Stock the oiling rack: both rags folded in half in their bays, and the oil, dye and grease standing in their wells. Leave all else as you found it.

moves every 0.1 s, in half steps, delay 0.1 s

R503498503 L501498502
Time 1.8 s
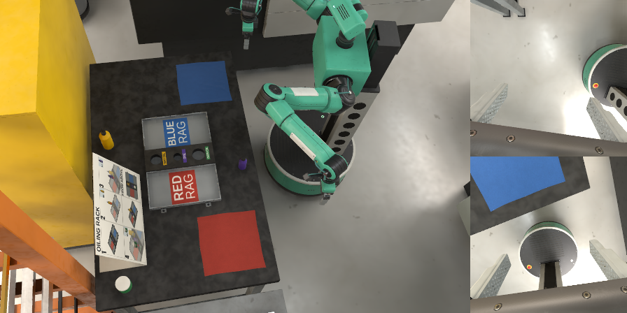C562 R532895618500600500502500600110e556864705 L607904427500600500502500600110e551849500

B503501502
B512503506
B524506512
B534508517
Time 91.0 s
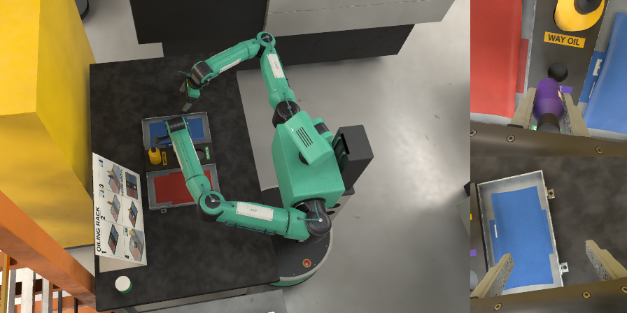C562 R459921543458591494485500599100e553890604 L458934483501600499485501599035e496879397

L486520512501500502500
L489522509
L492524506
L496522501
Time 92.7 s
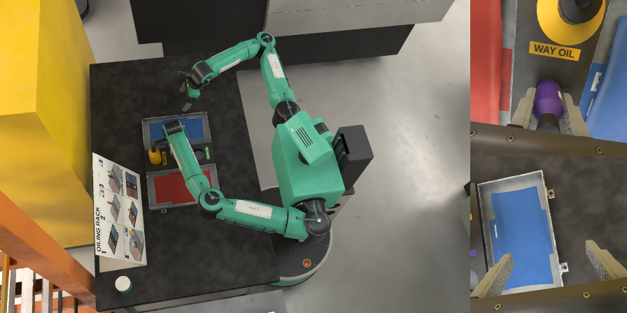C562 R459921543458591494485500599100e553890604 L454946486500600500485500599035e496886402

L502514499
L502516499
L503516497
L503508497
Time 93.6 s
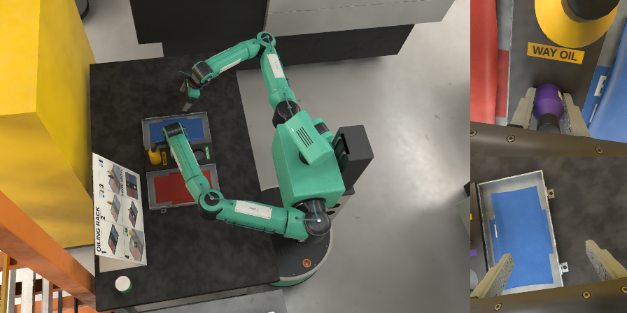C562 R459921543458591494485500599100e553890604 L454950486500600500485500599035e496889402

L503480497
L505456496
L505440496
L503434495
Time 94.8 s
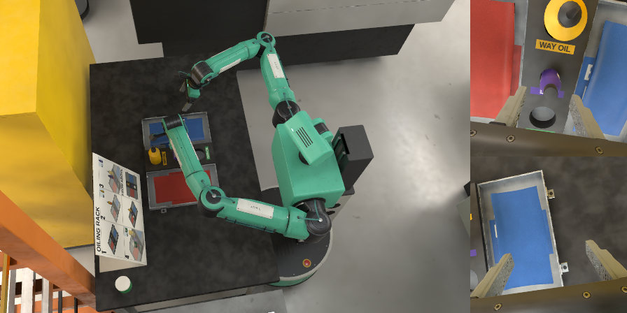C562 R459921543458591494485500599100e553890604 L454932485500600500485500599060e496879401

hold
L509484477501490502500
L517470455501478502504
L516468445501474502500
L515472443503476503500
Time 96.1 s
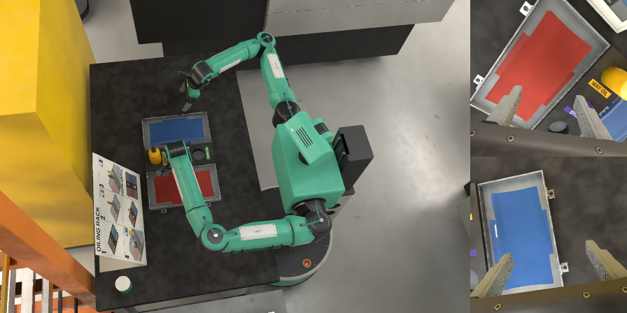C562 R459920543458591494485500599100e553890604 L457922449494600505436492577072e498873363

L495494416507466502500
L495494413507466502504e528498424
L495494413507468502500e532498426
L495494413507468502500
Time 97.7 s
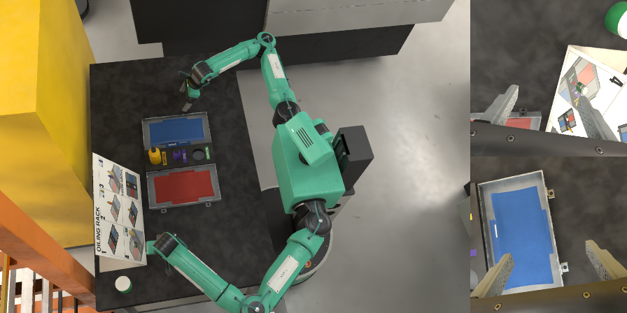C562 R459921543458591494485500599100e553890604 L443923367476594523404480482082e533882304

L472506429511472501500
L473506439510474499505
L472506451510476499500
L471508456510476499500
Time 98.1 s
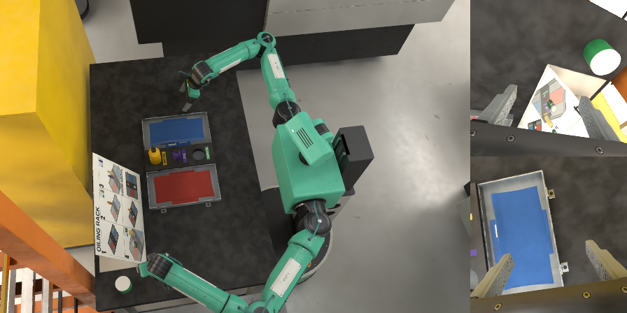C562 R459920543458591494485500599100e553890604 L436924352471592526410483460087e537885301

L470510460510478499497
L466510463510478499500
L466510466510480499500
L467512467510482499500
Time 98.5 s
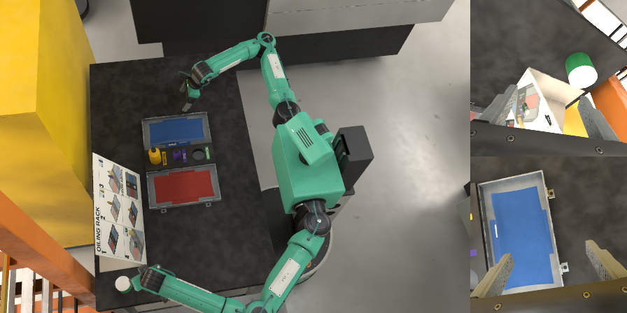C562 R459920543458591494485500599100e553890604 L429927343468590528418488444084e536887301

L466514468510482499500
L464514473510482499500
Re496502498 L464516478510482499500e475504520
L465518483509484498500
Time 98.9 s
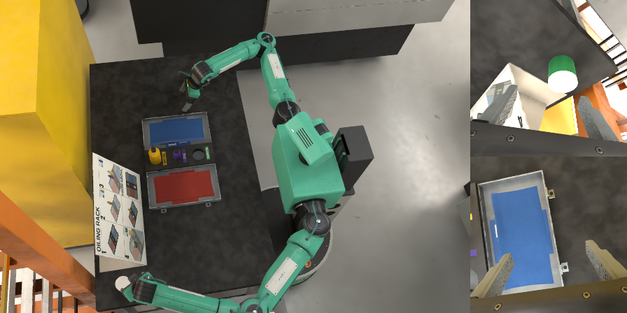C562 R459920543458591494485500599100e553890604 L421930337465588531426494433084e533890304

L464516488509486498500
L465516493509488498500
L479510497506492501500
hold
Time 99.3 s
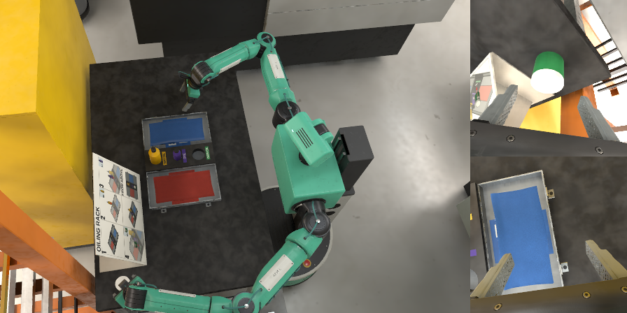C562 R459921543458591494485500599100e553890604 L412935335463587533433500425084e527891309

hold
hold
hold
hold
L501498502
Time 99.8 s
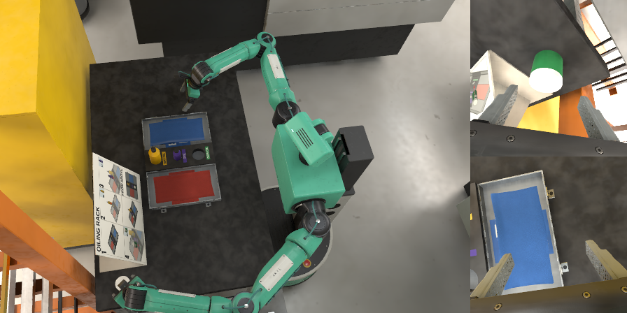C562 R459920543458591494485500599100e553890604 L412935335462587533434500425084e526892309

L500498503
L501498502
hold
hold
hold
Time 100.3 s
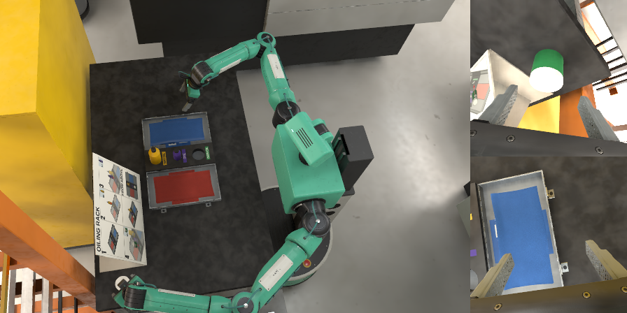C562 R459920543458591494485500599100e553890604 L412935335462587533434500425084e526892310

L501512504500500500503
L499526508500500500497
L495530509
L495528509
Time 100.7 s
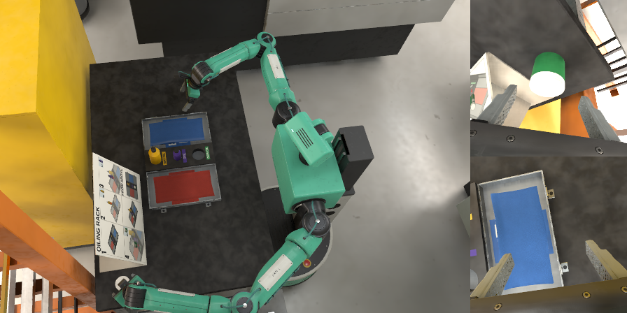C562 R459920543458591494485500599100e553890604 L411939336463587533434500425081e526893310

L495526509
L496522508
L495522507
L495520507500500500496
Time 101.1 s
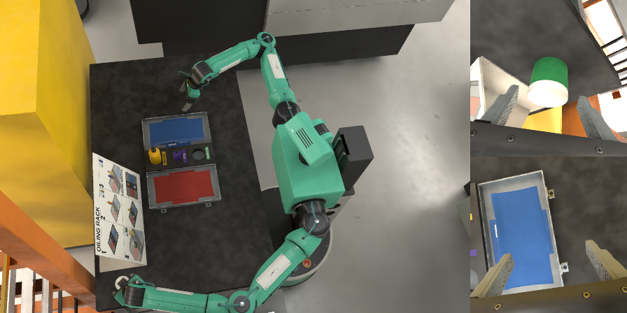C562 R459920543458591494485500599100e553890604 L410944338463587533434500425081e524896312

L495518507
L497516505500500500496
L495516507
L494514505
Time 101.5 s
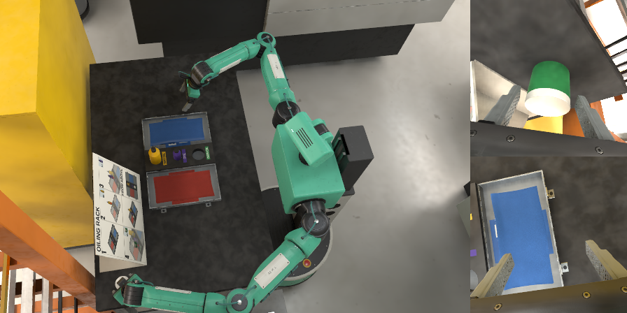C562 R459920543458591494485500599100e553890604 L408949340463587533434500425076e522898314

L497506503
hold
hold
L504498499500500500495
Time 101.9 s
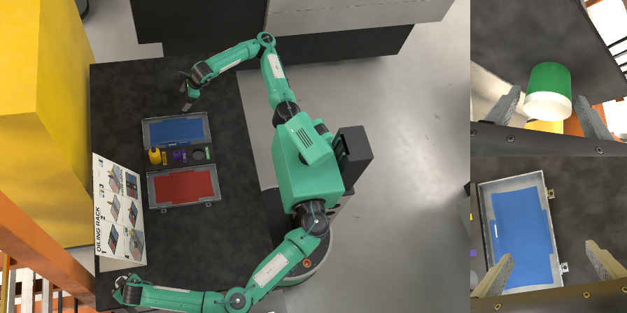C562 R459920543458591494485500599100e553890604 L407950340463587533434500425076e521899315

hold
L502498499500500500495
hold
L503498500500500500495
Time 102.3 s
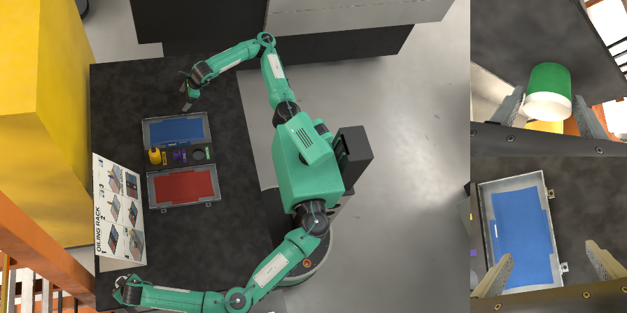C562 R459920543458591494485500599100e553890604 L407951340463587533434500425067e521899315

L503498500
L502498499500500500495
hold
L503498500500500503495
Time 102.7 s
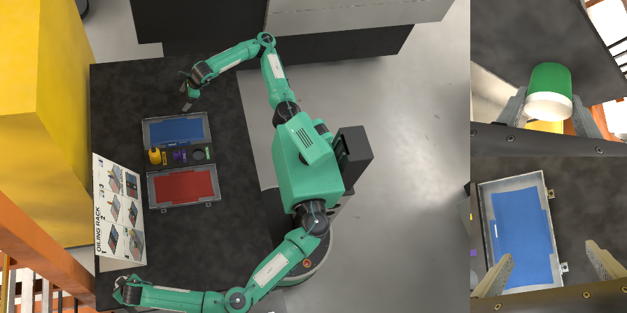C562 R459920543458591494485500599100e553890604 L407950340463587533434500425058e521899315

L503498500
L503498500500500500500
hold
hold
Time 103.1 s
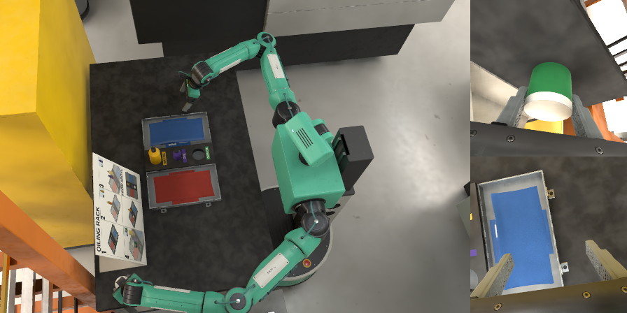C562 R459920543458591494485500599100e553890604 L407950341463587533434500425057e521899315

hold
L503480497
L506464495
L510458497
L514460498
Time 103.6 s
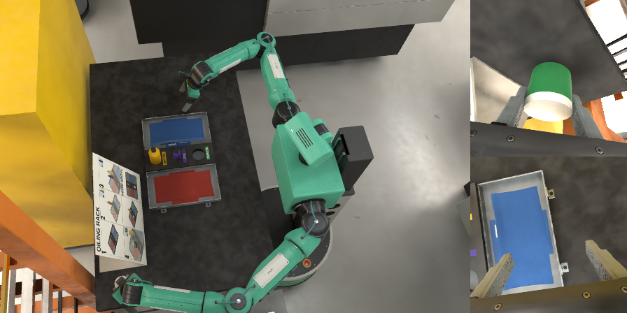C562 R459921543458591494485500599100e553890604 L408947340463587533434500425057e522897314

L517464499
L520470499
L530474501
L544474505
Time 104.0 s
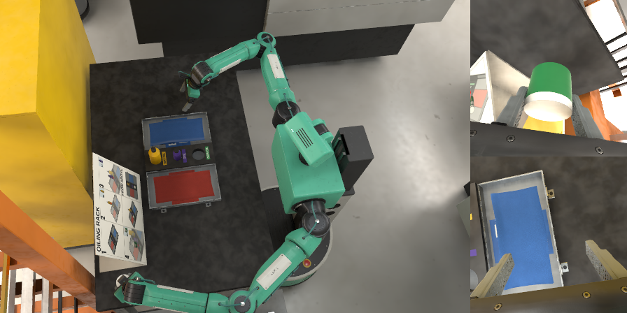C562 R459920543458591494485500599100e553890604 L411940340463587533434500425057e525894311

L560474510
L571476516
L578480521
Re494502499 L581482526e553488464
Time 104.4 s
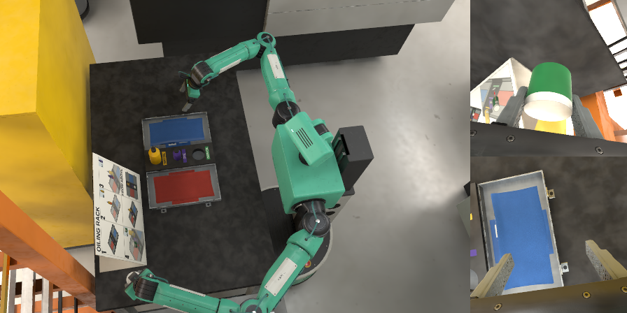C562 R459920543458591494485500599100e553890604 L423935342462587532434499425057e535892303

L576484528e550488469
L567488530e540492477
L556490536
L550490544
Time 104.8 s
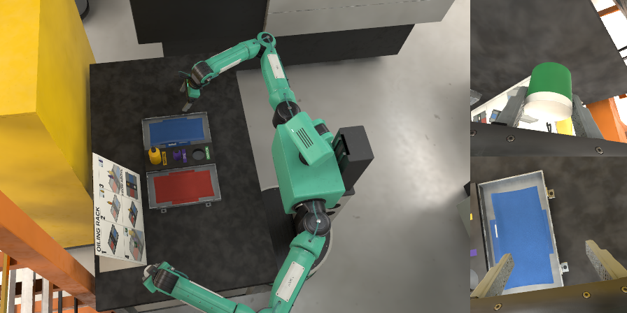C562 R459920543458591494485500599100e553890604 L439932348462587532434499425057e546890295

L547490557
L544490568
L542492579
L542492588
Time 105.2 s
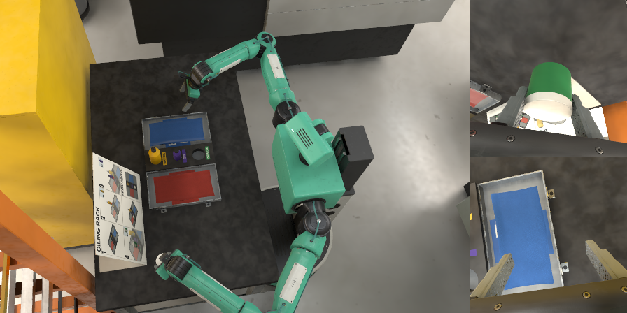C562 R459920543458591494485500599100e553890604 L449930361462587533434500425057e549889294

L541492593e472490516
L539492597e464484522
Re496504498 L536494600
L536494603
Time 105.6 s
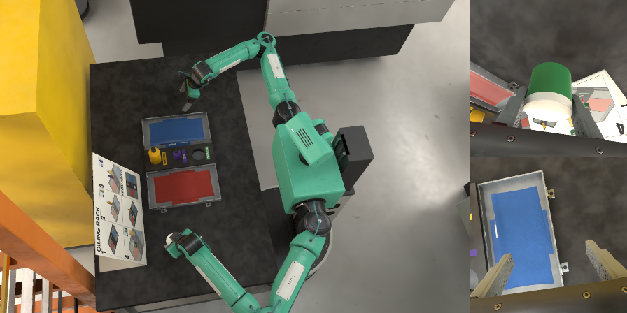C562 R459921543458591494485500599100e553891604 L458929381462587533434500425057e544886297

L533492602
L532494601
L527494598
L526498593
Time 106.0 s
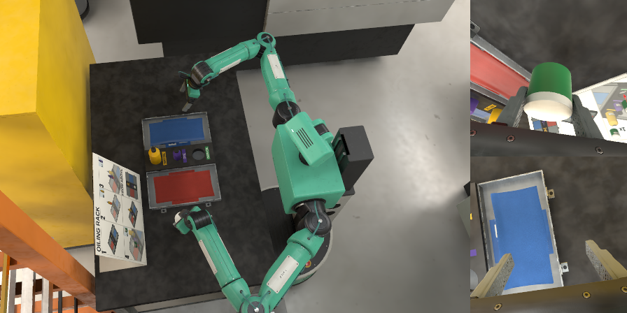C562 R459921543458591494485500599100e553890604 L465928404463587533434500425057e532883305

L524498592
L524498592
L523500593e442488571
L521502597e443488579
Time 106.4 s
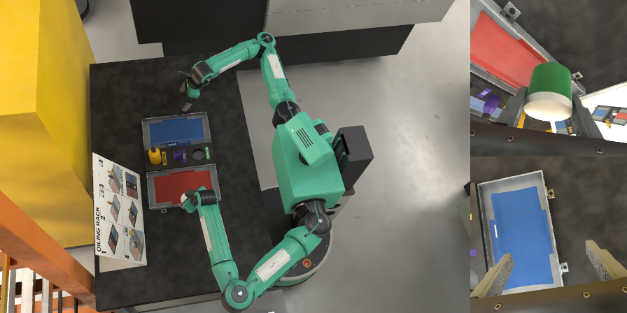C562 R459921543458591494485500599100e553890604 L470928425463587533434500425057e518882319

L521502600e444492586
L519502598e450496586
L520502596e455496590
L517504590e462498586
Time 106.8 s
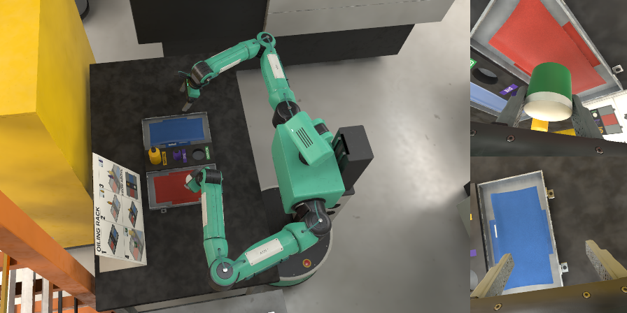C562 R459921544458591494485500599100e553890604 L474929448463587533434500425057e506879338

L515502584
L514504579
L510506572
L507508562
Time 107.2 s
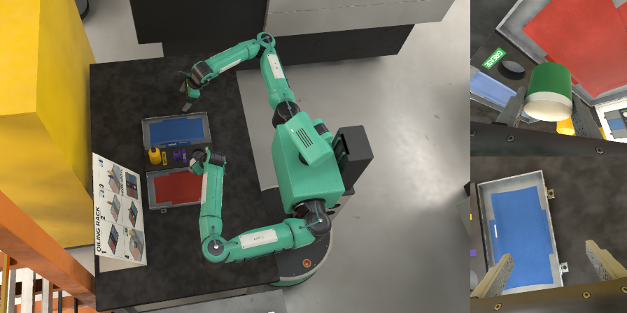C562 R459921543458591494485500599100e553891604 L477930467463587532434500425057e499879357

L507508552
L503508544
L500512541
L502516540
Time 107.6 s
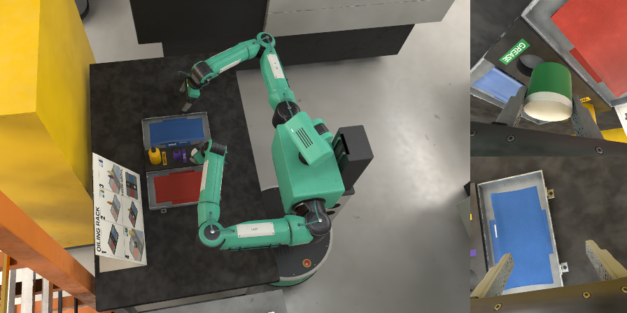C562 R459921543458591494485500599100e552891604 L477933480463587533434500425057e496880369

L501520536
L500524531
L501526526
L498522517e498510523
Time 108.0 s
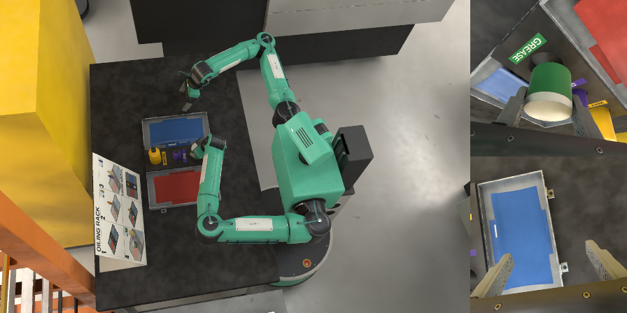C562 R459921544458591494485500599100e552891604 L477938489463587533434500425057e495884378

L499512508
hold
hold
hold
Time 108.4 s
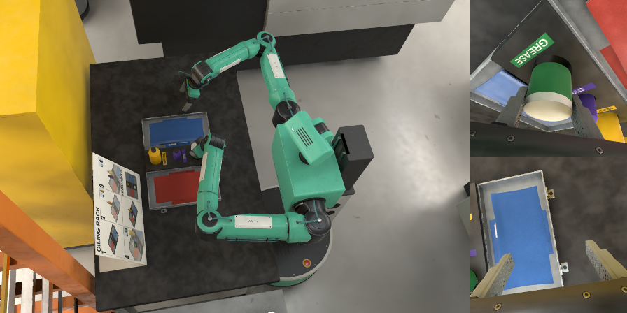C562 R459921543458591494485500599100e553890604 L476942491463587533434500425057e494885381

hold
hold
L503496497
L505496496
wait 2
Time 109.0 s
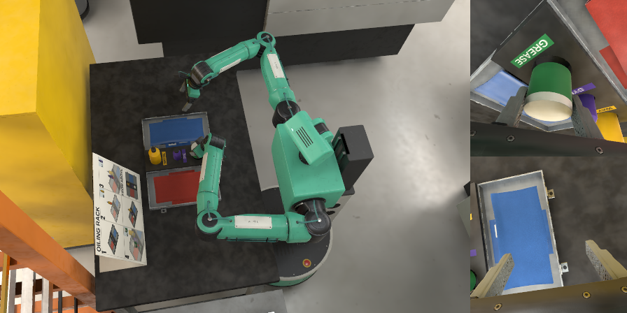C562 R459921543458591494485500599100e553890604 L477942491463587533434500425057e494885380

hold
L503498497
L505500496
L505502496
L505502496
L503504497
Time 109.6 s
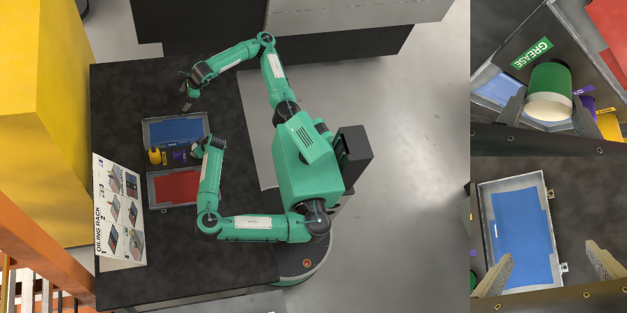C562 R459921543458591494485500599100e553890604 L477942491463587533434500425057e494885380

L503506497
L503510497
L502512499
L502514499
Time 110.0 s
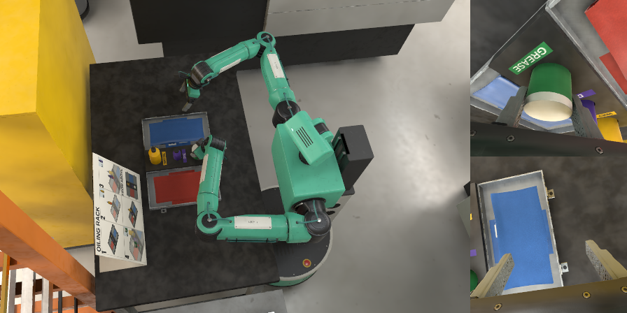C562 R459921543458591494485500599100e553890604 L477945491463587533434500425057e494886380

L503516500
L504520499
L503520497
L502510499
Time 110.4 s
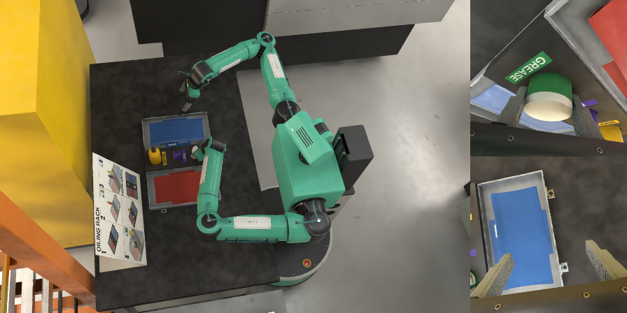C562 R459921543458591494485500599100e553890604 L477949491463587533434500425057e494889380

hold
hold
L502502499500500500523
L503498497500500500525
L512484493
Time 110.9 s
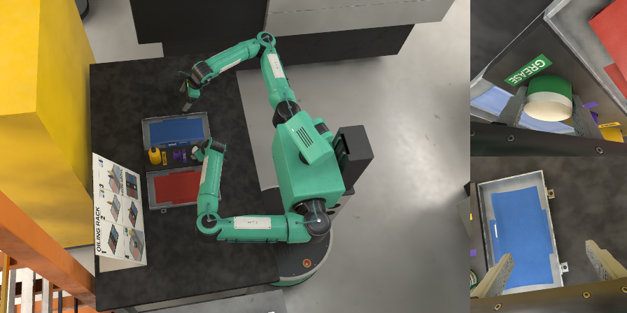C562 R459921543458591494485500599100e553890604 L477950491463587533434500425061e494890380

L522464489
L527456485
L524456482500500500504
L517456480
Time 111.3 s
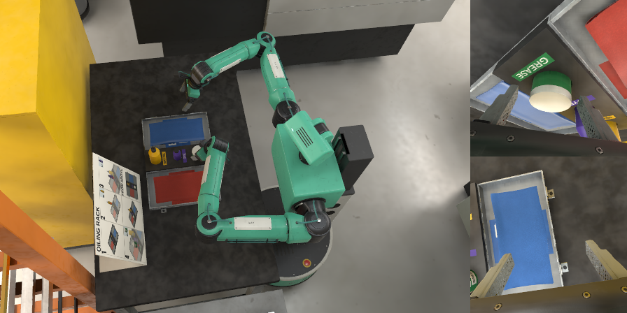C562 R459920543458591494485500599100e553890604 L481944489463587533434500425082e494886378

L512452477500500500504e505468481
L507452474
L503450472500500500504
L500450466
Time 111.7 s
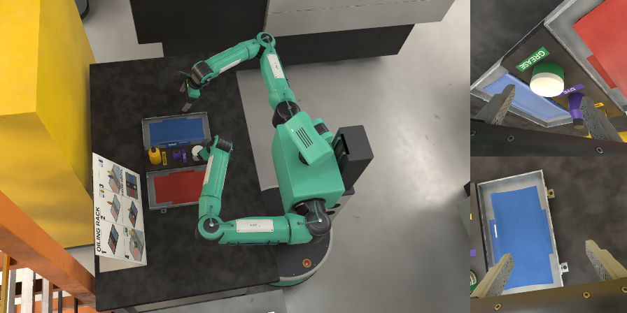C562 R459921543458591494485500599100e553891604 L483934484463587533434500425090e495880374

L502450462500500500504
L501448457
L501446455500500500504
L499446449
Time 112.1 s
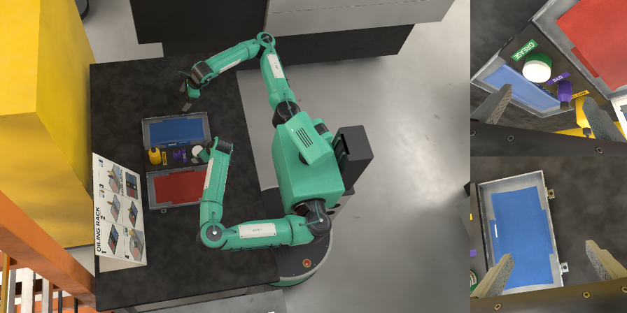C562 R459920543458591494485500599100e553890604 L483923476463587533434500425098e497874365

L498446442500500500504
L500446438
L499444436500500500504
L498442432e528474440
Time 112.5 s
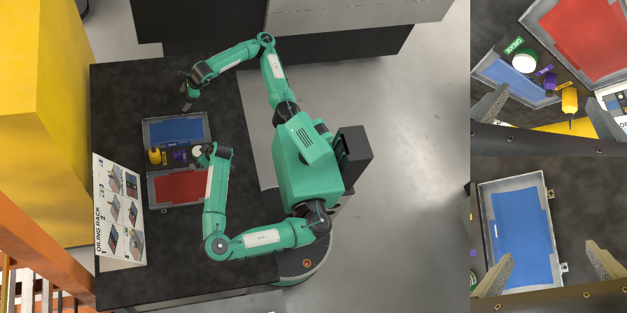C562 R459921543458591494485500599100e553890604 L482911464463587533434500425106e501870353

L499444433e531476443
L501464457
hold
hold
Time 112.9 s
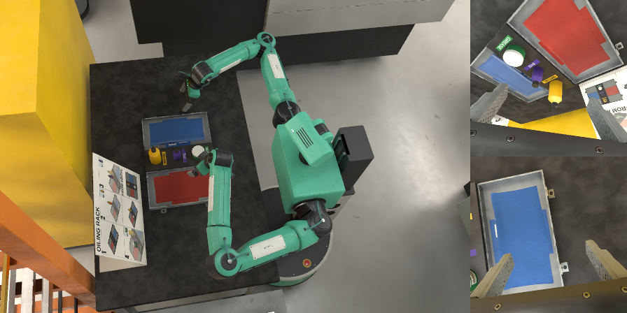C562 R459920543458591494485500599100e553890604 L482900451463587533434500425110e507865341

hold
hold
hold
L502498496
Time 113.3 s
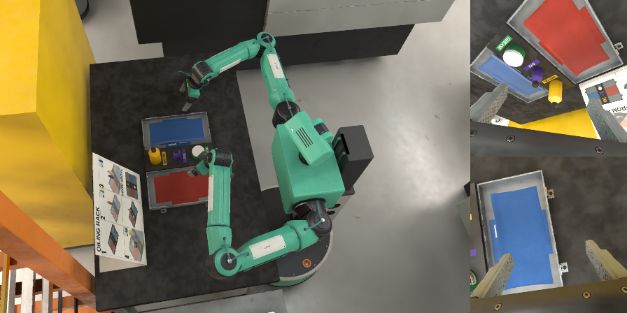C562 R459921544458591494485500599100e553890604 L482900451463587533434500425110e507865341

hold
L503498497
hold
hold
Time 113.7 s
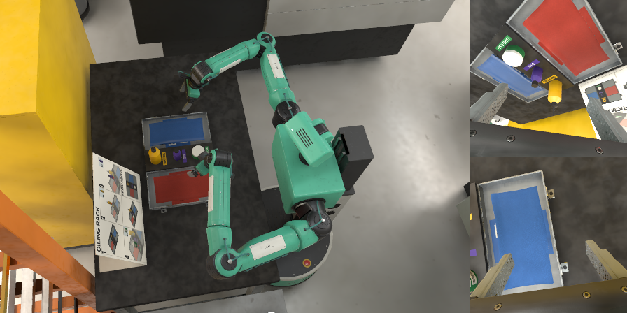C562 R459921543458591494485500599100e553890604 L482900451463587533434500425110e507865341

hold
hold
hold
hold
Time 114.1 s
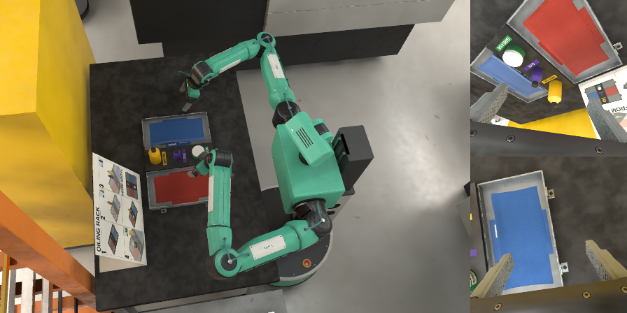C562 R459921543458591494485500599100e553890604 L482900451463587533434500425110e507865341

done
